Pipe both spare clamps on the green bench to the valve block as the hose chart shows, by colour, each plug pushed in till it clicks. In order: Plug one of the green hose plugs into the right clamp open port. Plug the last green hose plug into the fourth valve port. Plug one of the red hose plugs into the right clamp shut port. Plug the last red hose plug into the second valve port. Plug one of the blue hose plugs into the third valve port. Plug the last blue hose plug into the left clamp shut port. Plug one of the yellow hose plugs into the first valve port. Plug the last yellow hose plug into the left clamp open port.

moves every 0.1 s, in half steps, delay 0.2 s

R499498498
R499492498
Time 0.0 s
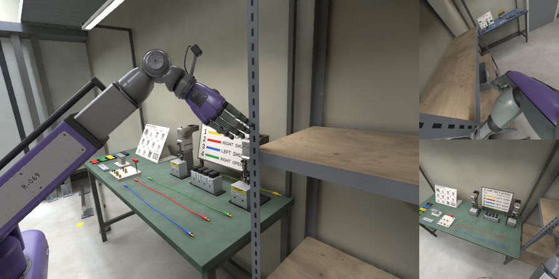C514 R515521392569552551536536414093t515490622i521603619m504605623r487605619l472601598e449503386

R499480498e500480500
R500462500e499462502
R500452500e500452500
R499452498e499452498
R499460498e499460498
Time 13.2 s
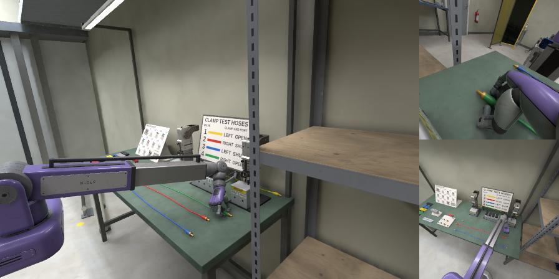C514 R509648476532593480448500415010t518527604i518568604m507536587r491531578l482532570e484598498

hold
Ri500496500
Rt499502500i500496500
Ri500496500
Rt499502500i500496500
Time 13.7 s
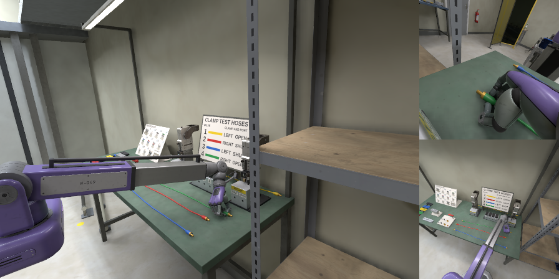C514 R509648476532593480448500415003t518532604i518563604m507536587r491531578l482532570e484598498

Rt499500500i500500501
Rt500507497i501492496m500500498r500500498l501500499
Rt501516492i503485490m500498496r500499496l502499496
Rt503522487i505480484m500498496
Rt503520488i505481485m500498496r500499496l502499496
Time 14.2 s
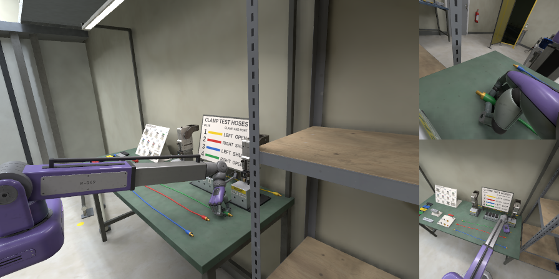C514 R509649476532593480448500415000t518534603i519559604m507536585r492531577l482532569e484598498

Rt503522487i504480484m500498496r500499496l502499496
Ri505480485m500498496r500499496l501499496
Rt502520489i504482487m500499496r500499496l501499496
Rt502521487i505480485m500499496r500499496l501500497
Rm500499496r500499496l501500497
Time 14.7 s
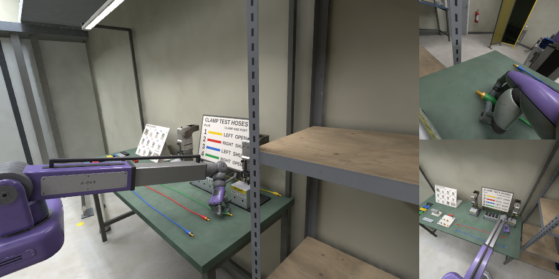C514 R509649476532593480448500415000t518535603i519559603m507533579r492530572l484530563e484598498

R499496498i505479484m500499496r500499496
R498482499m500499496r500499496l500500498
R494462500499498498500t502519487i504480485r500500496
R492444500499494496500t502515491i504484489m500500496r500500496l500501498
R492438500498488494500t501511494i502488492r500500496
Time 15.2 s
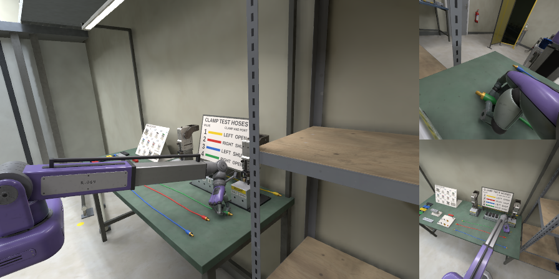C514 R509645476532593480448500414000t518536603i519559604m507531573r492528567l484530558e483595498

R496450499497478490500t501509495i502489493r500500496l500501499
R499470496496468487500i501489493m500501498
R502484493497464484500t502510493i497488492m500501499
R502488493497464484500t503510494
R502490493495462485500t502513492i501485490
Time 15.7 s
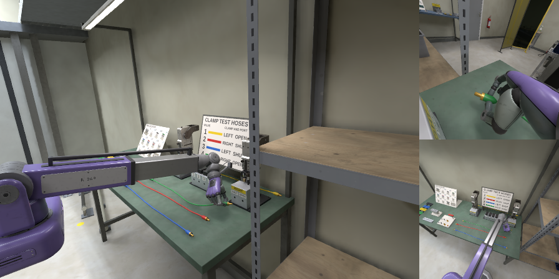C514 R508635476543589486467501406000t517536604i521560604m507532569r492528564l483531556e472588496

R502490493496462487500t502515491i503484489
R502492493497462490500t502517489i504482487
R504492493498460494500t503519487i504480485
R503492491499460498500t503521485i505479483
R503492491498460501500t503521486
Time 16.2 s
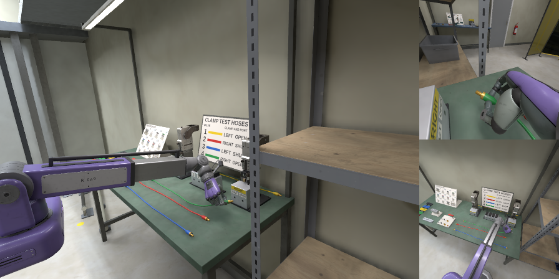C514 R510633476554584500500500400000t519536603i519560604m507532569r492528564l483531556e460588489

R504494493499460504500i505479484
R504494493500462508500
R503494491499462511500
R504494493499462511500
R504496493500462513500t502520487i505480485
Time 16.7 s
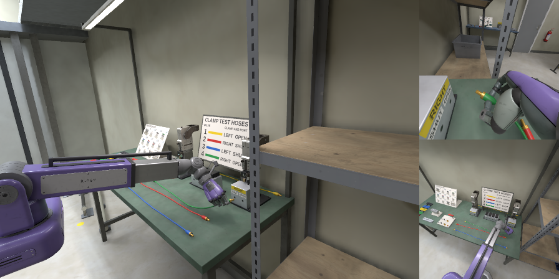C514 R511632475546587517533500406000t519536603i519559604m507532569r492528564l483531556e455586478

R504496493500462513500
R507502496499464511500t502521486i505479484
R512508498497468509500t502520487i505480485
R519522500497472509500t501518489i504482487
R526530504495476510500t501515490i504484489
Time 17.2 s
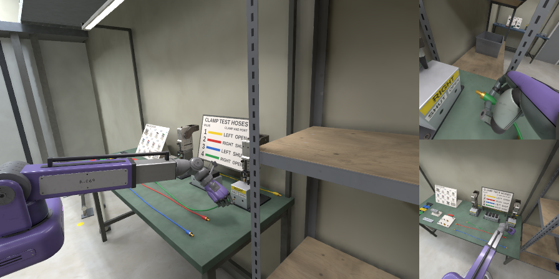C514 R512633474530591527561504421000t519536603i519559604m507532569r492528564l483531556e456584468

R528528508496482507500t501516490
R524518511497490505500t502518489i505481487
R515506508t502520487i505480485
R505500503500498500500t501516490i504483488
Rt501512493i503487492m500499499r500500498l500500499
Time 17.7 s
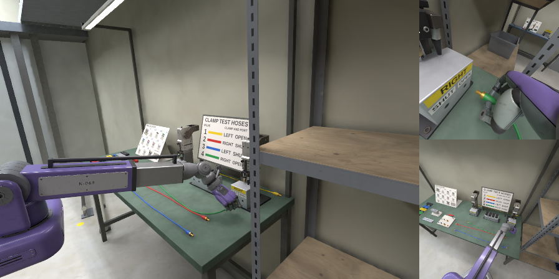C514 R518639477521594528571505429000t519536603i519560604m507532569r492528564l483531556e463587468

Rt500509495i502489494m500500499
Rl501500501
Rm500500501r499501500
hold
R502498501
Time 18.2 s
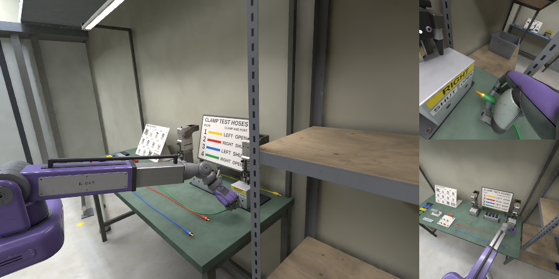C514 R518639477521594528571505430000t519535604i518560605m507532569r492529563l483531555e463587468

R511498509
R518498518
R520498519
R517498514
R511498509
R508498506502498499500
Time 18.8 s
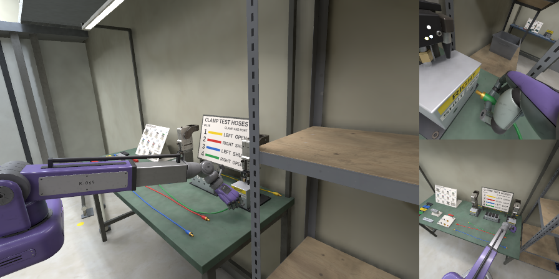C514 R521639480521594528571505430000t519535604i518560605m507532570r492529564l483531556e467588472

R507498504503494497500
R506498500503492497500
hold
hold
hold
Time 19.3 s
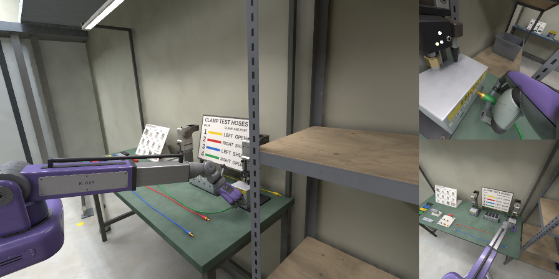C514 R524639481521593530573505432000t518535604i518560605m507532570r492529564l483531556e468588471

R503498503501508498500t501512494i503486491r500500499
R506500506501516498500t502514492i504484489
R507500510501520498500t502516490i504482487
R508500512501520498500t503518489i505481486
R509500510502522499500t503520487i505479484
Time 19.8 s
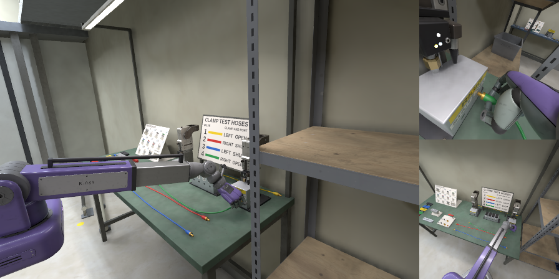C514 R524639482524593529569505428000t517535603i519560604m507532570r492529564l483531556e469589474

R509498510502522499500t504521487i505479483
R510498512501520498500
R512500513501518498500t506521486
R512502513502512499500
R514502512500506500500
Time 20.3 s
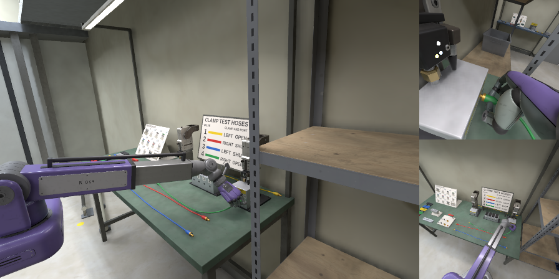C514 R525639484531592526555505417000t514536603i519560604m507532570r492529564l483531556e471589480

hold
hold
R507500508
hold
hold
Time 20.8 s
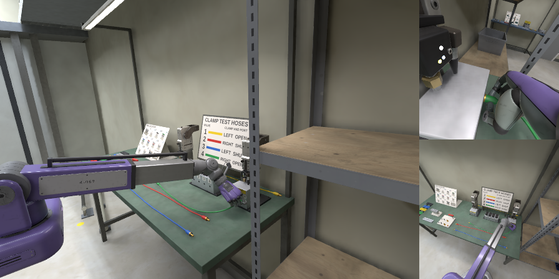C514 R526639484532591525552505414000t514536603i519560604m507532570r492529564l483531556e472589481

R505500503t503511494i502488493l500500501
R502498499t500499500i500499500r500501500l499500500
R499498496i500501500r501500500l501500500
R498500494r500499500l501500500
Rt500499500i500500499r500499500l501500500
R499496496t500498500r499500500
R497484497t500495501i499503500
